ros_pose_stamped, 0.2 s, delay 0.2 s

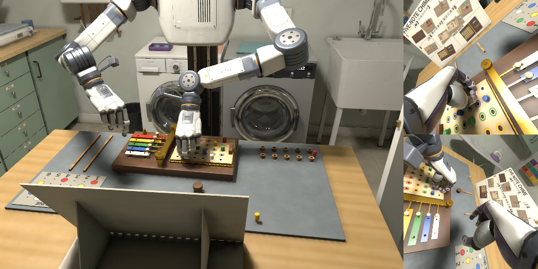R 558 -180 1022, 0 1 -100, 54 84 0, 30, tips 15 16 124, 15 77 125, 6 44 74, -10 40 66, -22 39 59. L 505 11 916, -3 2 -100, -100 2 3, 6, tips 15 -33 124, 24 -54 126, 6 -56 125, -10 -43 56, -22 -42 51. Base. Camera 1418 181 1490, -87 -11 -48, -12 99 -2
right_pose: {position: {x: 0.5582, y: -0.1805, z: 1.0220}, orientation: {x: -0.280, y: -0.960, z: -0.002, w: 0.001}}
right_gripper: {position: 0.0299}
right_thumb: {thumb_x: 0.0154, thumb_y: 0.0157, thumb_z: 0.1238}
right_index: {index_x: 0.0151, index_y: 0.0775, index_z: 0.1251}
right_middle: {middle_x: 0.0064, middle_y: 0.0437, middle_z: 0.0740}
right_ring: {ring_x: -0.0097, ring_y: 0.0400, ring_z: 0.0660}
right_little: {little_x: -0.0216, little_y: 0.0389, little_z: 0.0593}
left_pose: {position: {x: 0.5046, y: 0.0107, z: 0.9161}, orientation: {x: 0.698, y: -0.716, z: -0.018, w: 0.002}}
left_gripper: {position: 0.0063}
left_thumb: {thumb_x: 0.0149, thumb_y: -0.0334, thumb_z: 0.1240}
left_index: {index_x: 0.0237, index_y: -0.0537, index_z: 0.1256}
left_middle: {middle_x: 0.0064, middle_y: -0.0557, middle_z: 0.1255}
left_ring: {ring_x: -0.0099, ring_y: -0.0433, ring_z: 0.0559}
left_little: {little_x: -0.0221, little_y: -0.0419, little_z: 0.0514}
base: {forward: 0.0000, left: 0.0000, turn_left: 0.000}

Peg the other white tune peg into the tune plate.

right_pose: {position: {x: 0.5586, y: -0.1806, z: 1.0220}, orientation: {x: -0.280, y: -0.960, z: -0.002, w: 0.001}}
right_gripper: {position: 0.0295}
right_thumb: {thumb_x: 0.0158, thumb_y: 0.0157, thumb_z: 0.1239}
right_middle: {middle_x: 0.0065, middle_y: 0.0434, middle_z: 0.0733}
right_ring: {ring_x: -0.0098, ring_y: 0.0402, ring_z: 0.0659}
right_little: {little_x: -0.0214, little_y: 0.0393, little_z: 0.0592}
left_pose: {position: {x: 0.5043, y: 0.0104, z: 0.9147}, orientation: {x: 0.698, y: -0.716, z: -0.019, w: 0.003}}
left_gripper: {position: 0.0288}
left_thumb: {thumb_x: 0.0147, thumb_y: -0.0255, thumb_z: 0.1239}
left_index: {index_x: 0.0233, index_y: -0.0700, index_z: 0.1249}
left_middle: {middle_x: 0.0064, middle_y: -0.0676, middle_z: 0.1253}
left_ring: {ring_x: -0.0099, ring_y: -0.0427, ring_z: 0.0601}
left_little: {little_x: -0.0216, little_y: -0.0399, little_z: 0.0545}
base: {forward: 0.0000, left: -0.0001, turn_left: -0.001}
